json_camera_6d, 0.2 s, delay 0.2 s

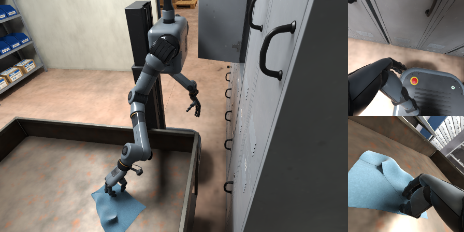R -262 353 1015, 3 80 60, -87 32 -38, 21, tips 17 28 124, 25 66 125, 6 66 124, -13 40 66. L 151 -24 1738, -39 92 -1, -75 -33 -57, 96, tips 17 13 122, 29 -106 123, 6 -107 125, -18 -107 121. Camera 1501, -6 -79 -62
{"right": {"position": [-0.262, 0.353, 1.015], "rotation": [0.490, 0.516, -0.703, -0.871, 0.316, -0.376], "gripper": 0.021, "thumb": [0.017, 0.028, 0.124], "index": [0.025, 0.066, 0.125], "middle": [0.006, 0.066, 0.124], "ring": [-0.013, 0.040, 0.066]}, "left": {"position": [0.151, -0.024, 1.738], "rotation": [0.531, 0.216, -0.819, -0.750, -0.331, -0.573], "gripper": 0.096, "thumb": [0.017, 0.013, 0.122], "index": [0.029, -0.106, 0.123], "middle": [0.006, -0.107, 0.125], "ring": [-0.018, -0.107, 0.121]}}

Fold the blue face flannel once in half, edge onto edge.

{"right": {"position": [-0.273, 0.360, 1.012], "rotation": [0.490, 0.511, -0.706, -0.871, 0.322, -0.371], "gripper": 0.040, "thumb": [0.017, 0.017, 0.123], "index": [0.026, 0.074, 0.125], "middle": [0.006, 0.073, 0.124], "ring": [-0.013, 0.040, 0.066]}, "left": {"position": [0.151, -0.024, 1.738], "rotation": [0.531, 0.216, -0.819, -0.750, -0.330, -0.573], "gripper": 0.096, "thumb": [0.017, 0.013, 0.122], "index": [0.029, -0.106, 0.123], "middle": [0.006, -0.107, 0.125], "ring": [-0.018, -0.107, 0.121]}}
